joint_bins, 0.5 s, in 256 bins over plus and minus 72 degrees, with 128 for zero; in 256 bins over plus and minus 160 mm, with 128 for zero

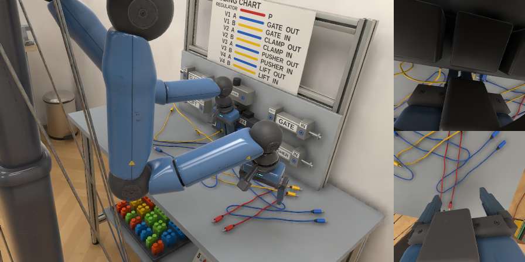R joints 27 -9 124 15 -100 -43, 400 -319 130, 32 12 -94, 35 -94 0, 94. L joints -19 28 64 -6 -75 20, 641 46 68, 31 0 -95, 1 -100 0, 11. Torso joints 763. Base. Camera -240 -741 702, 59 65 -48, 77 -64 8

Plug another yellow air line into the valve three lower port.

128 128 128 128 128 128 255 128 127 130 128 127 128 0 128 128 128 128
